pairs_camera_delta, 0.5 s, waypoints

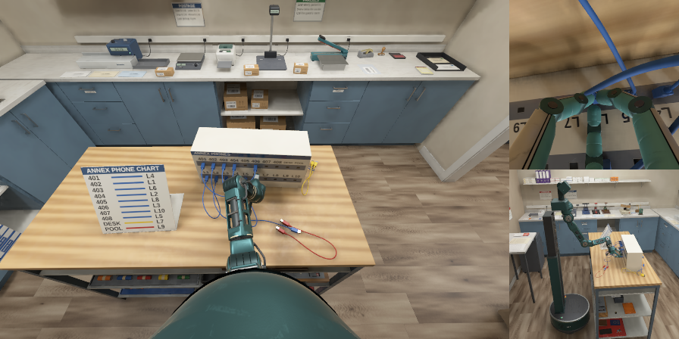R 4 69 903, 8 -15 99, -74 -67 -4, 8, tips 0 -9 153, 10 6 152, -14 8 152. Base. Head 0 50. Camera 807, 0 -64 -76

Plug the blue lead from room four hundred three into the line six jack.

position x=+2 y=-12 z=+5 rotation rx=+0.7 ry=+0.3 rz=+0.2 grip=-8 thumb thumb_x=+0 thumb_y=+8 thumb_z=-3 index index_x=-14 index_y=-8 index_z=-8 middle middle_x=+0 middle_y=+0 middle_z=+0 | base forward=+0 left=+0 turn_left=+0.0
